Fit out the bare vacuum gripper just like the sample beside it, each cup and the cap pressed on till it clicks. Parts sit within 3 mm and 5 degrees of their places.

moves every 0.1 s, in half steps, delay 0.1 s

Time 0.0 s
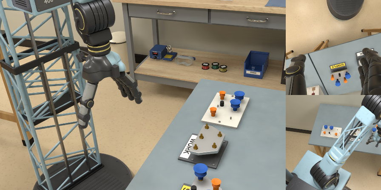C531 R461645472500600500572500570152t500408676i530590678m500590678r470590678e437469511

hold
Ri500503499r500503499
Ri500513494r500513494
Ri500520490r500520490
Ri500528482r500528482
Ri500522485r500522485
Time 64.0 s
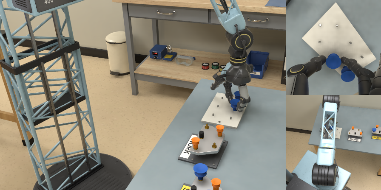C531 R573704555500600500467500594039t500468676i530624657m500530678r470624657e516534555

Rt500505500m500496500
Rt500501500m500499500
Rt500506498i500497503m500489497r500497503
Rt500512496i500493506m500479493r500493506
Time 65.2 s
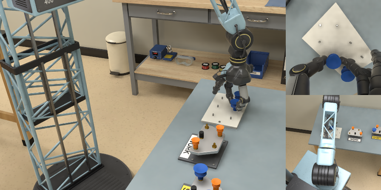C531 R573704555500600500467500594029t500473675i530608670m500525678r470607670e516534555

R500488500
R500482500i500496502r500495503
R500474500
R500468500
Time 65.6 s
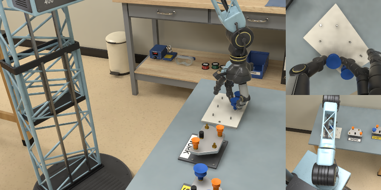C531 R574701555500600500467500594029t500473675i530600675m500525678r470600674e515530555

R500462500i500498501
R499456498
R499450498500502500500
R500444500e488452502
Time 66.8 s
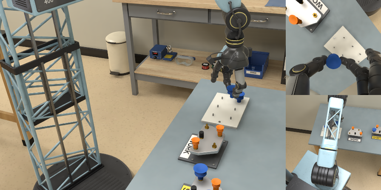C531 R565678537500600501476499597029t500473675i530598675m500525678r470599675e504510543

R463494427500508500500
R463498427501508502500
R463500424501508502500
R464500426500510500500
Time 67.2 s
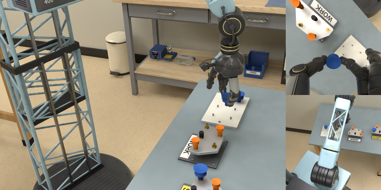C531 R556676519499600501482499598029t500473675i530598675m500525678r470599675e495509530

R465500428500508500500
R466502430500508500500e473504462
R469504430500508500500e474506464
R469504435500508500500e474506464
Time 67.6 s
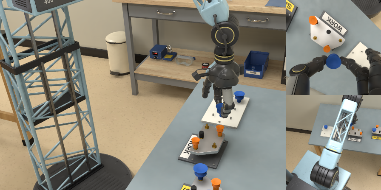C531 R549677504499600501489499599029t500473675i530598675m500525678r470599675e489510521

R473502442e473504467
R475504445500504500500e477508469
R479508452e480512472
R481514456e484516475
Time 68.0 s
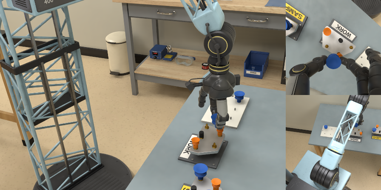C531 R544677492500600502492498600029t500473675i530598675m500525678r470599675e485511515

R485522472e493520483
R493530492
R501528502
R502522504
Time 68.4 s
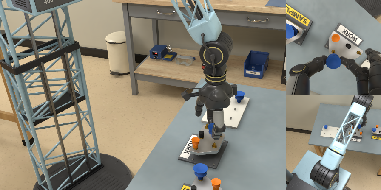C531 R541683486499600502493498600029t500473675i530598675m500525678r470599675e484517511

R499516503
R498510501
R500504500
R500502500
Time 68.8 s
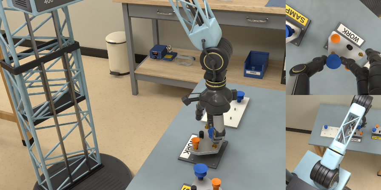C531 R541686487499600502493498600029t500473675i530598675m500525678r470599675e484519511

hold
hold
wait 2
R502502499
R503504501
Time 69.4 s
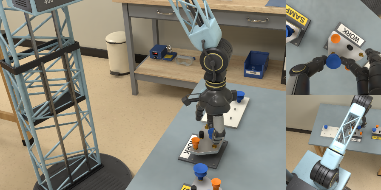C531 R541686486500600502493498600029t500473675i530598675m500525678r470599675e484519511

R503504501
R500504500
R500504500
R500506500
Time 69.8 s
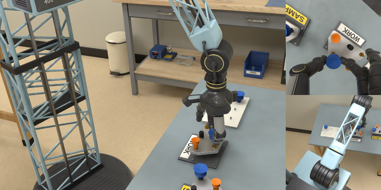C531 R541687487499600502493498600029t500473675i530598675m500525678r470599675e485520511

R500506500
R500504500
R500504500
R500504500
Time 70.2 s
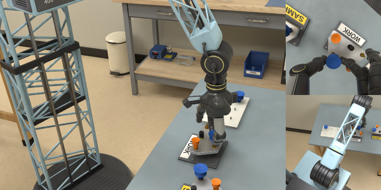C531 R541688487499600502493498600029t500473675i530598675m500525678r470599675e485521511

R500506500
R500504500
R500504500
hold
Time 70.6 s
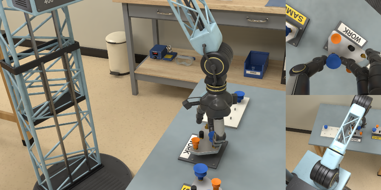C531 R541690487499600502493498600029t500473675i530598675m500525678r470599675e485522511

R500504500
R500504500
R500504500
R500504500
